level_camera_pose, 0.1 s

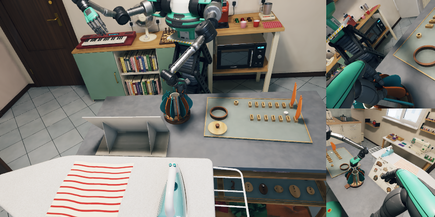R -403 426 1311, 41 90 11, 28 -1 -96, 96, tips 15 -12 123, 21 106 124, 4 106 125, -13 107 122, -28 104 102. L 16 792 1071, 3 100 2, -49 4 -87, 2, tips 15 -35 124, 16 -59 126, 6 -44 71, -10 -41 64, -22 -40 59. Base. Camera 1764, -8 63 77, 99 13 0
R399606578541590511528499404096t500500500i500500500m500500500r500500500l500500500 L504698518503600502451504413002t500500500i500500500m500500500r500500500l500500500 B500500500

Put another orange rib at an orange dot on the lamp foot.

L509692516503600503462504408002m500500501r500500501l501501501
